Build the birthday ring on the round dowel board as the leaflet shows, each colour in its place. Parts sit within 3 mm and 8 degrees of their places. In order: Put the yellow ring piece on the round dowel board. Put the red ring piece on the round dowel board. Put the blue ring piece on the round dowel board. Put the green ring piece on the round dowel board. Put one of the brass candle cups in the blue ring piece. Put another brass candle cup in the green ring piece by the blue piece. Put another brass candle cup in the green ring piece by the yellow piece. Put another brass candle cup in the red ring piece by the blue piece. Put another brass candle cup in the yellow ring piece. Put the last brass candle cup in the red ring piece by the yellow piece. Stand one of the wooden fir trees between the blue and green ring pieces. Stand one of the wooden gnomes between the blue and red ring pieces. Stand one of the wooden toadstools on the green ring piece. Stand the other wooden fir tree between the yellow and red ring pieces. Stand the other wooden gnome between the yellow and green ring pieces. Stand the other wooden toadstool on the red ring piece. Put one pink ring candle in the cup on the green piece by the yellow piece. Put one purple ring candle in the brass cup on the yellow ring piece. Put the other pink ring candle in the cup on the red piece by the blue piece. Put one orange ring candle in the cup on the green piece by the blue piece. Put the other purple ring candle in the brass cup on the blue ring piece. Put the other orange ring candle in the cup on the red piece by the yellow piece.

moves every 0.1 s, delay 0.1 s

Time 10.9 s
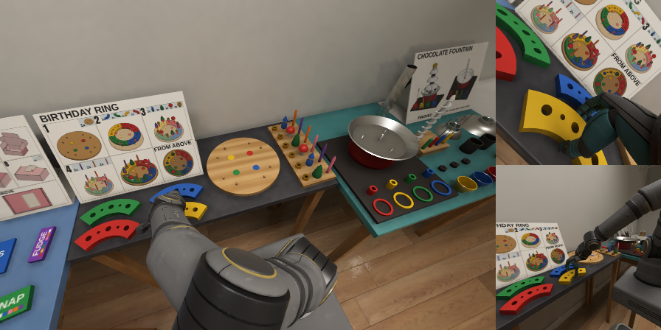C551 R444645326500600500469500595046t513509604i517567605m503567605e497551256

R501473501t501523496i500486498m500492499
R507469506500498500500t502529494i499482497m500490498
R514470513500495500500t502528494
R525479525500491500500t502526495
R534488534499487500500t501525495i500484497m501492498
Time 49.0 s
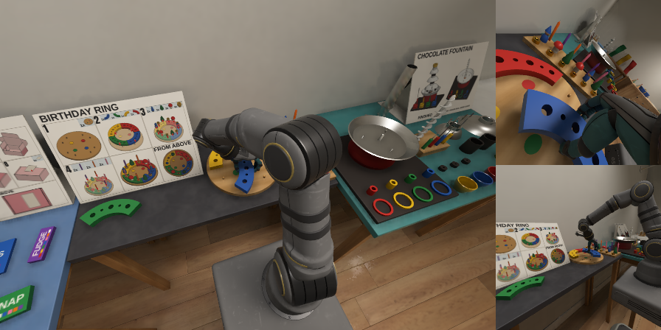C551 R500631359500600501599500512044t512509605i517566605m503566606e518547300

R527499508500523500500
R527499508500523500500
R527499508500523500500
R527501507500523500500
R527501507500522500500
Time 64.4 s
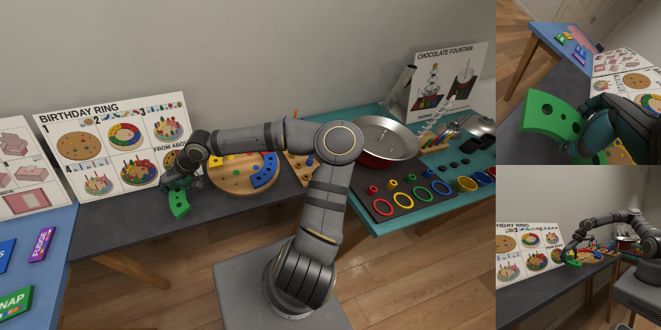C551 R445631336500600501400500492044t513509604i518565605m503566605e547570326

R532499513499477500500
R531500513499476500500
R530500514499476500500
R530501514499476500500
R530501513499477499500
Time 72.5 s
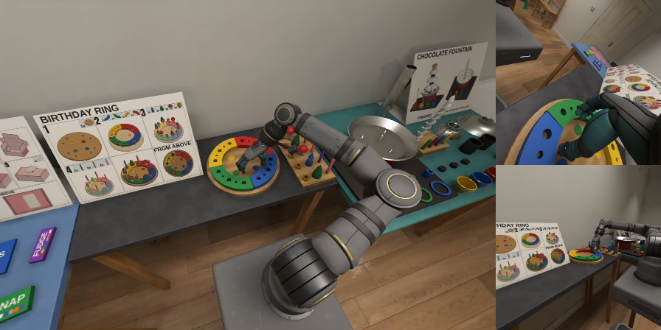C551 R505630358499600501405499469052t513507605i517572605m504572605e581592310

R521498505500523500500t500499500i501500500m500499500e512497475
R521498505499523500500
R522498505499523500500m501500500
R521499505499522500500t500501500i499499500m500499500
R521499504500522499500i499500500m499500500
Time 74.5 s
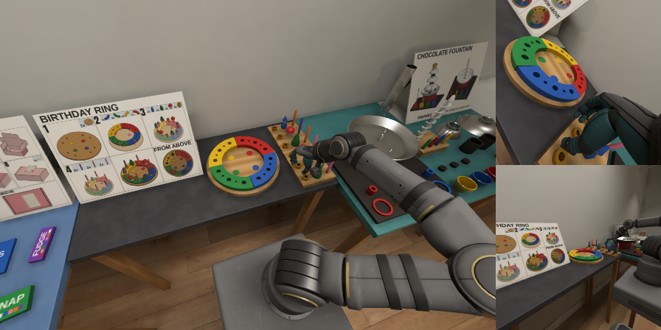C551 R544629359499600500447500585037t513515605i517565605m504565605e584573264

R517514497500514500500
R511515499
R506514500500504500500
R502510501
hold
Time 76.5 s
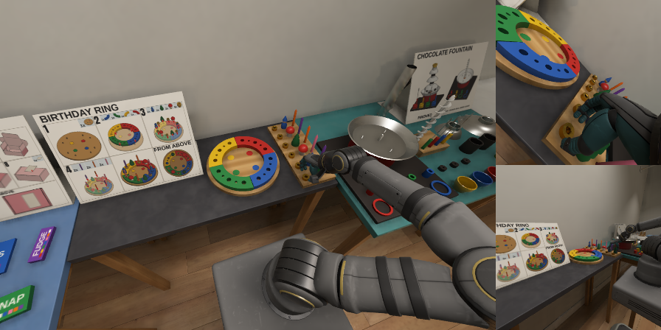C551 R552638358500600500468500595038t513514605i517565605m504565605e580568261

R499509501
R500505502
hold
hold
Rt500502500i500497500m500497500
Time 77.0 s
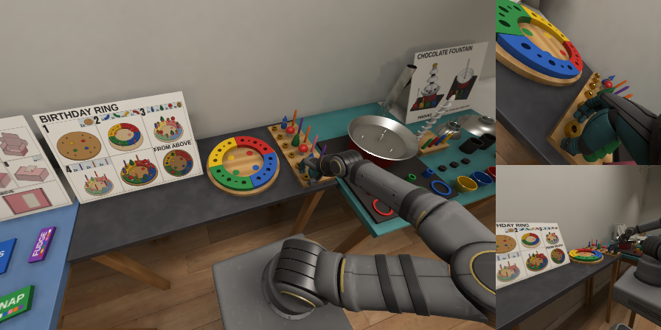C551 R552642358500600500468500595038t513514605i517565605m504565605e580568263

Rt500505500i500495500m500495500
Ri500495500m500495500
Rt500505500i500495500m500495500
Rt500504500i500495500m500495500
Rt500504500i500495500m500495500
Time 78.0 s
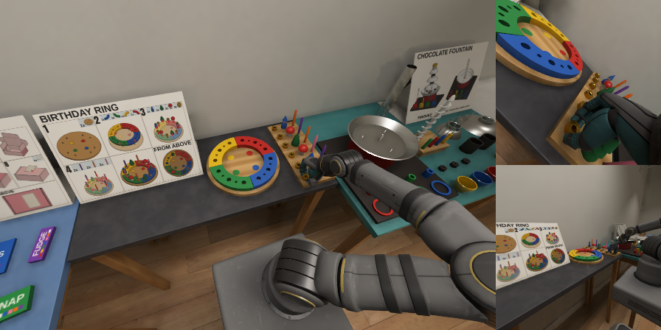C551 R552641358500600500468500595020t513521605i517554606m504553606e580568263

Rt501515496i500492497m500498498
Rm500497499
Ri500492497m500495498
hold
R499496500i499491498m500494498
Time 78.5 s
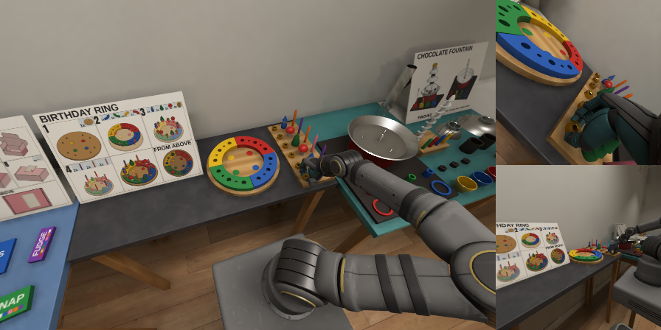C551 R552642358500600500468500595017t513524604i518553605m503554605e580568263

R499493500t501513497
R499489500
R500486501t501514496i499491497
R500483501
R500481501
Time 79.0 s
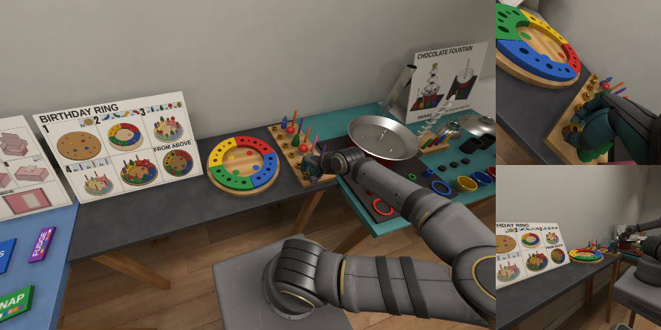C551 R552638358500600500468500595016t513524604i517551605m503553605e580568261

R496478502
R489477503
R477482506
R466489507
R456496509
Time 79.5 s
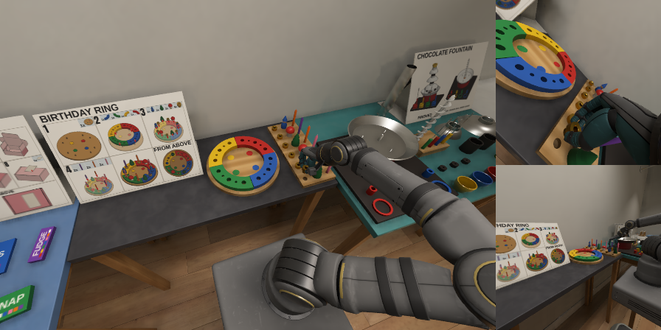C551 R548629359500600500468500595016t513524604i517551605m503553605e579567261

R451499509501500499500
R451500509
R454500508
R460499508
R466500507
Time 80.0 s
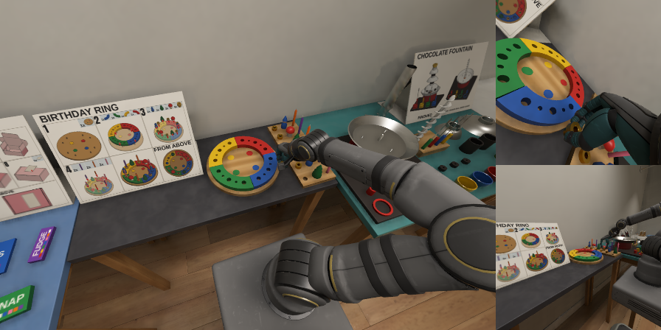C551 R528629363501600501468500595016t513524604i517551605m503553605e569555270

R473502506
R480506505501500500500
R488509503
R495509502
R498506501
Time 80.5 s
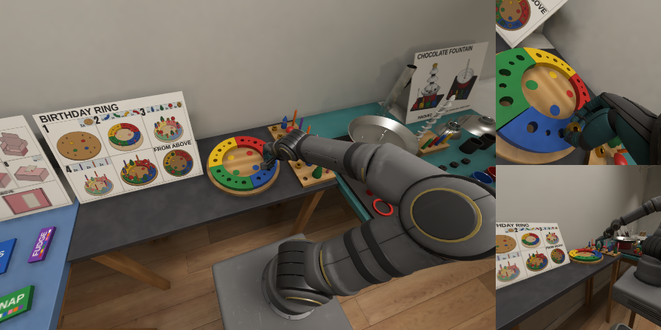C551 R518631365501600502468499595016t513524604i517551605m503553605e560549277

R500503501
hold
hold
hold
R499501500502500497500
R497502499503500495500
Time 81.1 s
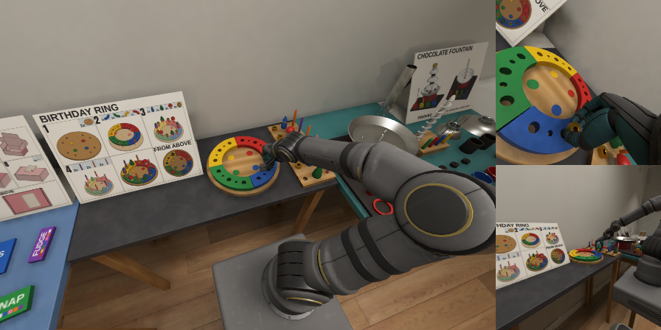C551 R518632365501600502468499595016t513524604i517551605m503553605e559548278

R497504498502500495500
R498504499501500497500
R500505500t500513496i500493498m501494497
R500505500
R500506500
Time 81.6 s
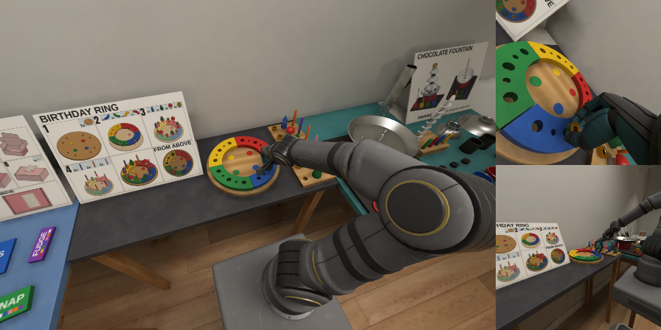C551 R518634364507600504468498595016t513524604i518551605m503554605e552545278

R500506501
R501507501
R501507501
hold
hold
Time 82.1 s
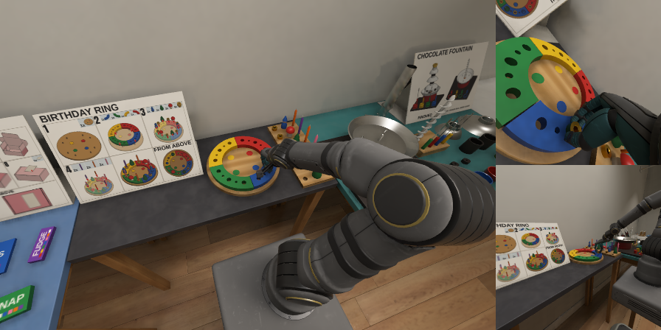C551 R518636364507600504468498595016t513524604i518551605m503554605e549544279

hold
R500501501t501510497i499495498m500495498
Rt500503499i500498499m500498499
Rt500499500i500501500m500501500
Rt500499500i500501500m500501500
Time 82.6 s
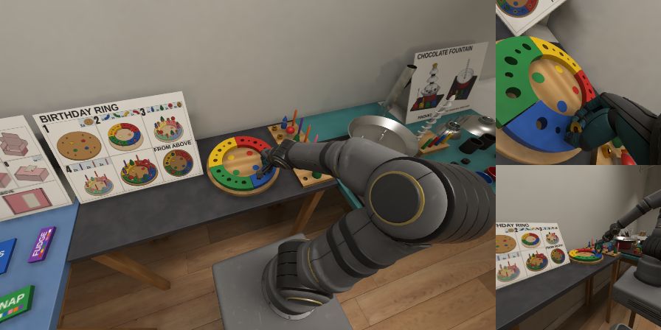C551 R518637364507600504468498595017t513524604i518552605m503554605e548544280

Rt500498500i500502500m500502500
Rt500497500i500502500m500502500
Rt500493500i500508500m500506500
Rt500488500i500513500m500509500
Rt500488500i500514500m500507500
Rt501489500i500511499
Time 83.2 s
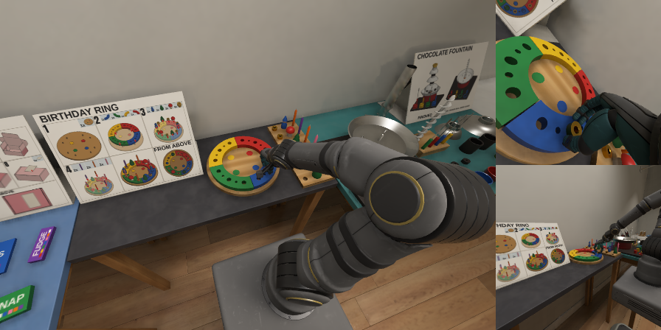C551 R518637364507600504468498595034t512517604i518563605m503563605e548544280

R500500500i500501500
Ri500497500
hold
Rt500500501
Rt500501501i500499500
Rt500502501
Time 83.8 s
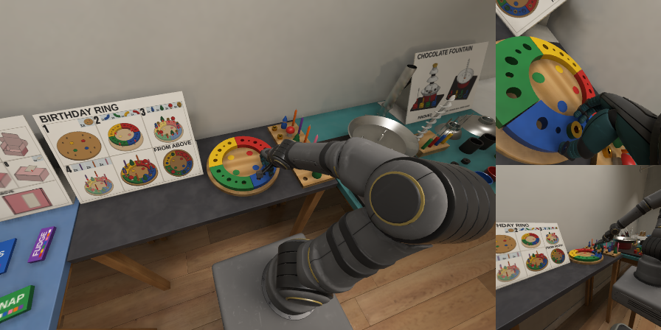C551 R518637364507600504468498595044t513509605i518565605m503565605e548544279

Rt500503500
Rt500504500
Rt500504500
R500500501t500505500
R500496501
R501491501t500505499
R504483502
R510478504500500501500t499500500
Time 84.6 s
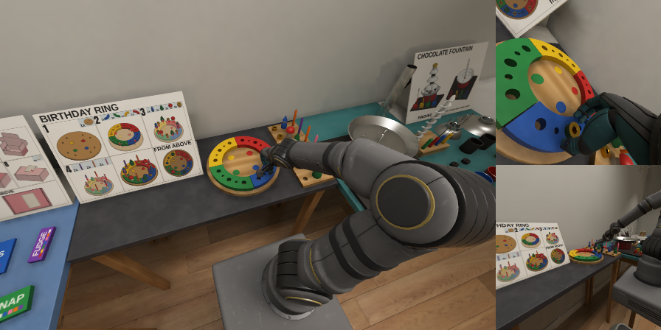C551 R518635364507600504468498595038t513515604i518565605m503565605e550544279

R524482508499500502500t500499500
R537489511498499502500
R550496514498500503500
R555499514497500503500
R554502513498500503500e539535497
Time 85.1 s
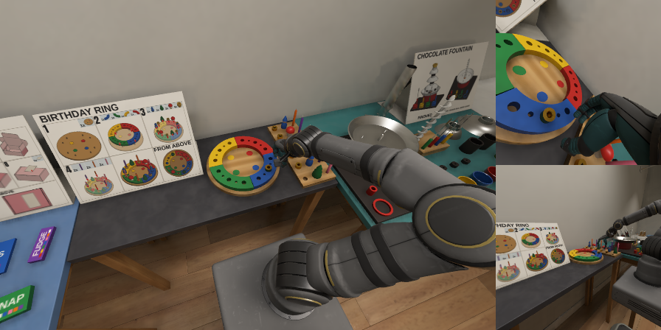C551 R531629368503600503467498595038t513514604i518565605m503565605e566552276

R547507511498500503500
R534516508
R521523505
R510525503
R504522502
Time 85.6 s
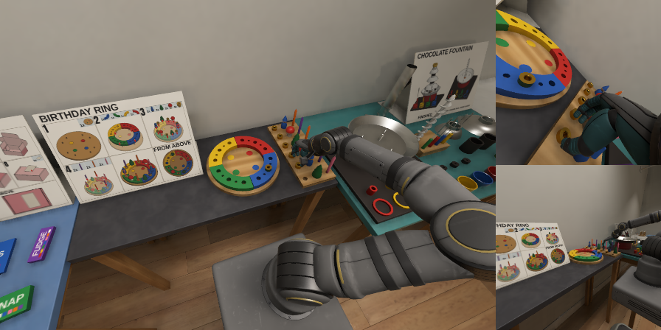C551 R547635372500600501467499595038t513514604i518565605m503565605e578564275

R501517501
R499513501
R499508500
hold
hold
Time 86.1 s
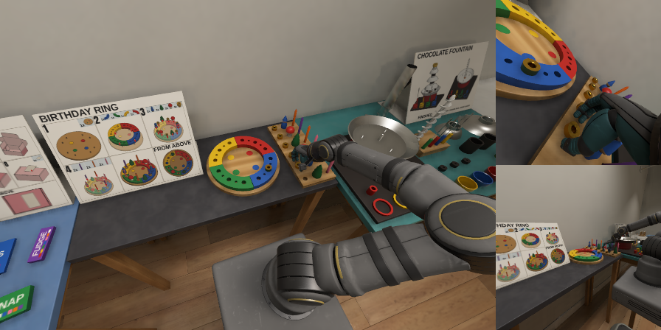C551 R547641372500600501468499595038t513514604i518565605m503565605e578564278

Rt500502500i500498500m500497500
Rt500505500i500496500m500495500
Ri500496500m500495500
Rt500504500i500496500m500495500
Rt500504500i500496500m500495500
Ri500496500m500495500
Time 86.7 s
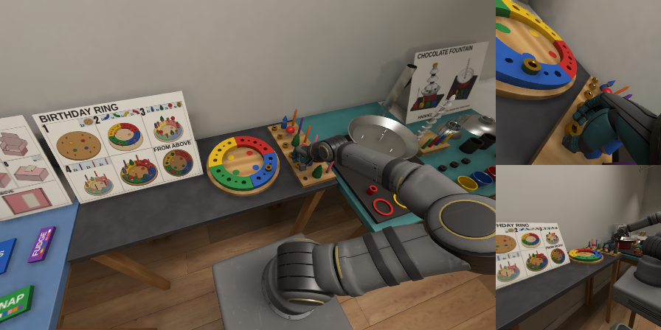C551 R547641372500600501468499595029t513519604i518561605m503559605e578564278

Rt500504500i500496500m500495500
Rt500504500i500496500m500495500
Rt500504500i500496500m500495500
Rt500499500i500496500m500500499
Ri500496500m500500499
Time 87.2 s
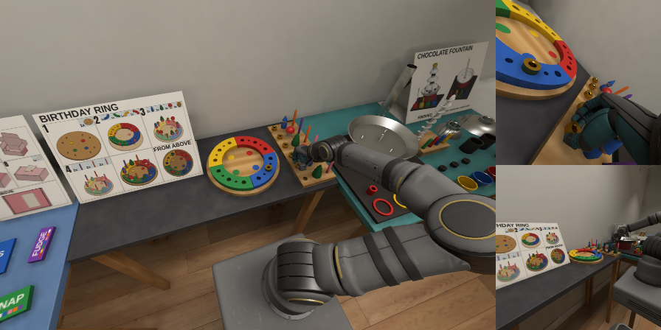C551 R547641372500600501468499595019t513522605i518555605m503553606e578564278

Rt500502499i500501500m500498499
Rt500509498i500498499m501496499
Rt501513497i500496498m501495499
Ri500495499
Rt500510498
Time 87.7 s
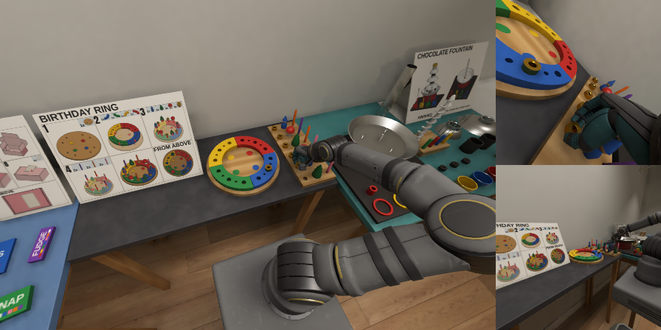C551 R547641372500600501468499595018t513523604i518553605m504553605e578564278

Ri499495499m500494498
R499497501i499494498
R499493500t500511497
R500488500
R500485500
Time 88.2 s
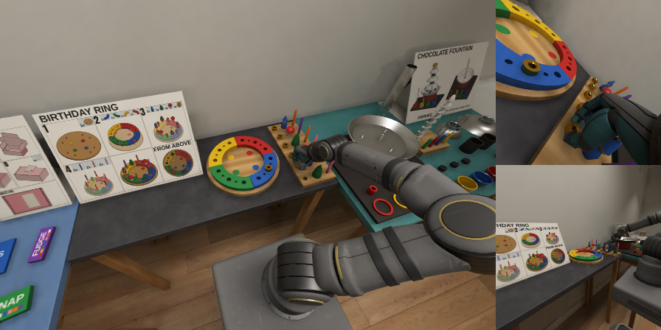C551 R547640372500600501468499595017t513523604i518552605m503553606e578564278

R499481501
R498478500499499500500
R491476498499497500500
R482477494500494500500
R470485488500491500500
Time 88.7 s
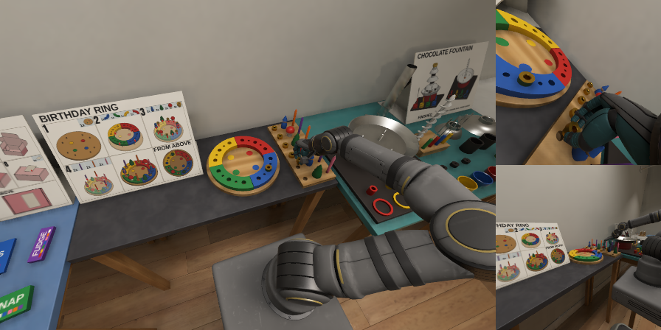C551 R547632371500600500467500594017t513523604i518552605m503553606e578564275

R461492482500488500500e502503496
R451498478499484500500
R445499476500482500500t501512497m500494498
R441499475500481501500t501513496i500494498m500493497
R440499475500481501500
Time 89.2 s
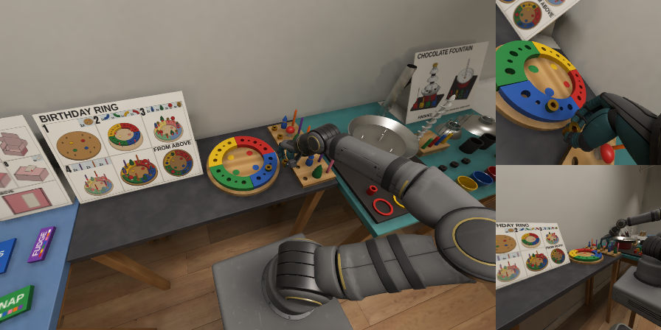C551 R530628364501600500450500586017t513523604i518552605m503553606e578564274

R442499476499482501500
R446500477499482500500
R453501480500484500500
R460502483500486500500
R468504487500490501500
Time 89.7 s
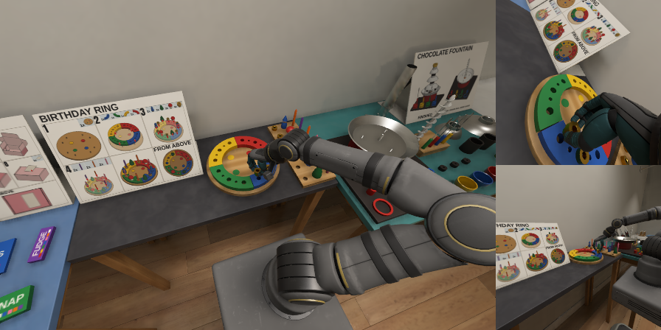C551 R506628353501600500429500570016t514524604i518552605m503553605e577562280

R476507490500492501500
R485509494
R493509498
R497506500
hold
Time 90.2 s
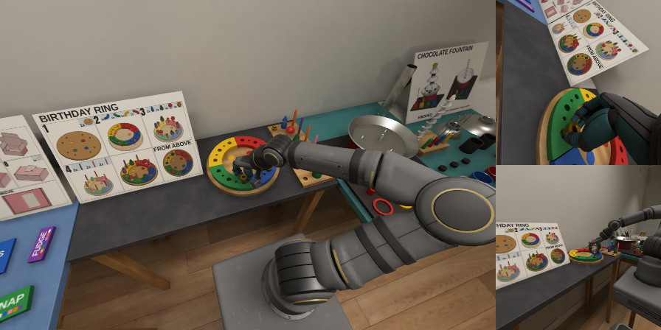C551 R496631349500600501421500562016t514524604i518552605m503553605e574561285

R500501500
hold
hold
R501500501501500500500
R502500502503499499500
R502501502
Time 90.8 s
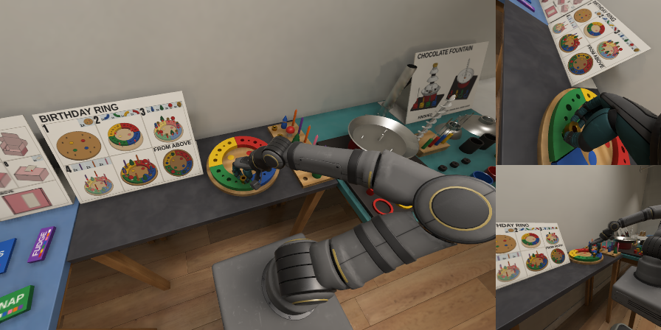C551 R496632349500600501421499562016t514524604i518552605m503553605e574560285

R501503502
R501504502501500500500
R501505501
R501506500t499513497m501493497
R500507500
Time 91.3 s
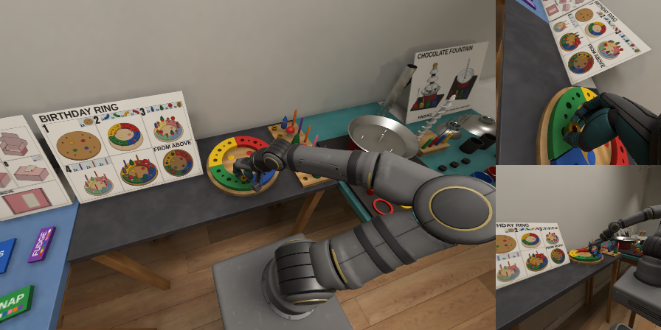C551 R496633350500600504421498561016t514524604i518552605m503553605e573560285

R500509500
R500508501
hold
hold
R501501500
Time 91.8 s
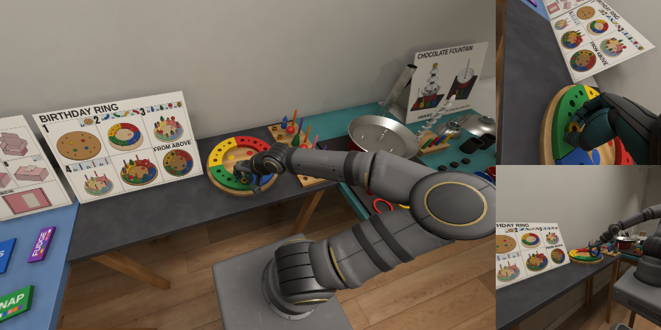C551 R496636350500600504421498561016t513523605i518552605m504553605e572559286

hold
hold
Rt500510498i499496499m500494498
Rt500503499i500498499m500498499
Rt500499500i500501500m500501500
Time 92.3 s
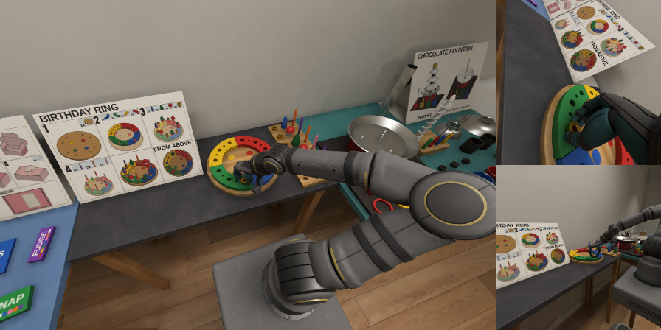C551 R497636350500600504421498561016t513524605i518553605m504553605e572559286

Rt500498500
Rt500498500i500501500m500501500
Rt500497500i500502500m500502500
Rt500495500i500506500m500506500
Rt500492500i500511500m500510499
Ri500508500m500508499
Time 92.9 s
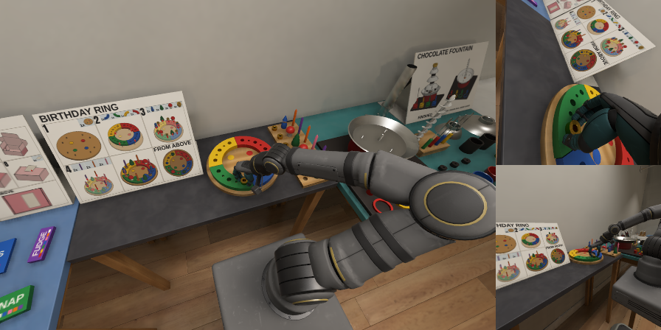C551 R497637350501600504421498561027t513519605i518558605m503559606e572559286

hold
Rm500501500
hold
Rt499500500
hold
Rt500501500
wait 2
R499495501
R499490501
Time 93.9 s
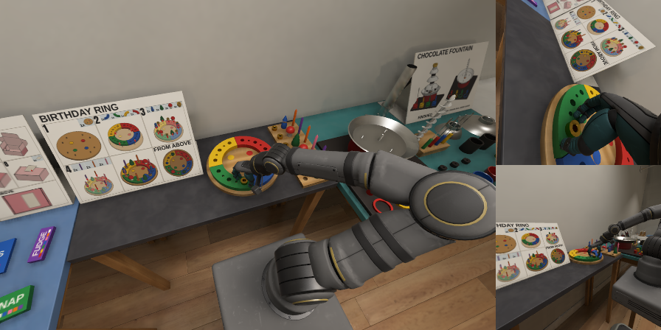C551 R497637350501600504421498561038t513514605i518564605m503565605e572559286

R502483502500501500500
R506479505500502500500
R516483512499506500500
R526490520499510500500
R537496528499514501500
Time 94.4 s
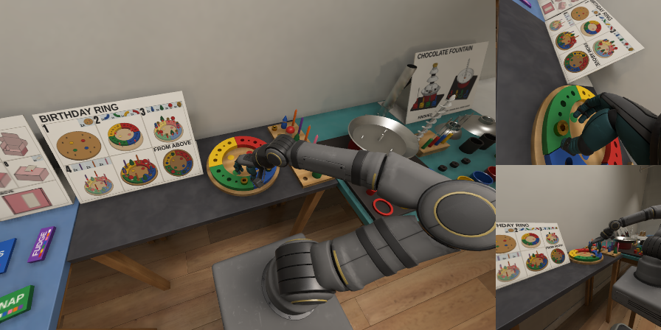C551 R500630352501600503423498564038t513514605i518565605m503565605e574561284

R544498533499516501500
R549500537499517500500
R550501539499518500500
R551501541499519500500e500501506
R552500541499519500500e500501508
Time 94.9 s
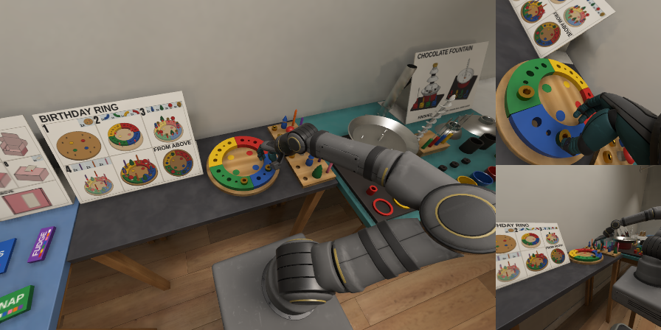C551 R517629365500600502439499579038t513514605i518565605m503565605e576562282

R551500539500518500500e500502511
R547501536500517499500e498501512
R540505531500515499500e498501513
R531510525500512499500e498502514
R521517518500507500500e499503513
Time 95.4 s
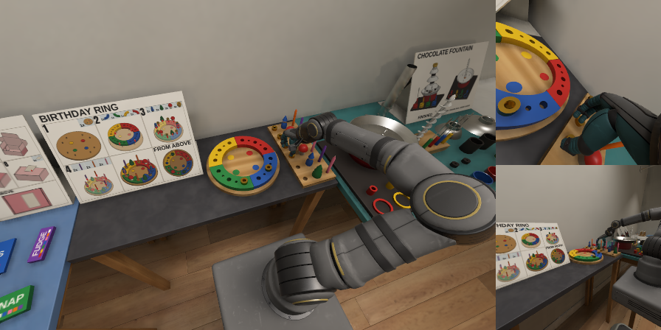C551 R539630382500600500463500593038t513514605i518565605m503565605e576563286

R512522511e500504511
R505522505500501500500e500503509
R502519501e500502506
R500515499e500501504
R500512499e500501502
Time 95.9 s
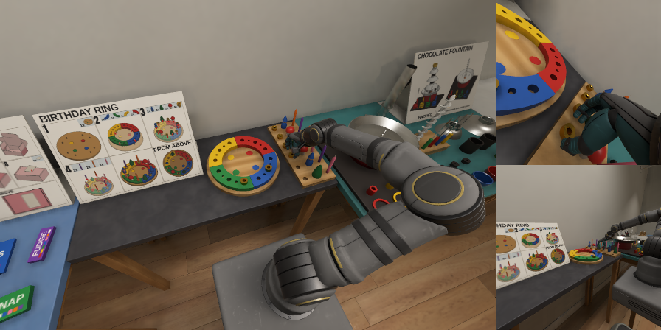C551 R543639385500600500467500594038t513514605i518565605m503565605e576565291

R500507499e500500501
hold
hold
Rt500503500i499498500m500498500
Rt500505500i499496500m500495500
Rt500505500i500496500
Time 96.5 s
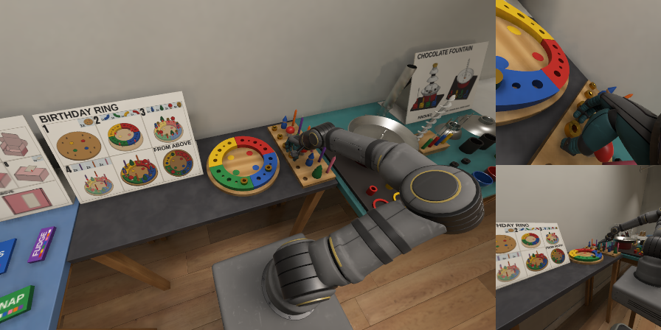C551 R543641385500600500467500594037t513515605i518564605m503564605e576565292

Rt500505500i500496500m500495500
Rt500505500i500496500m500495500
Rt500505500i500496500m500495500
Rt500505500i500496500m500495500
Rt500505499i500496500m500495500
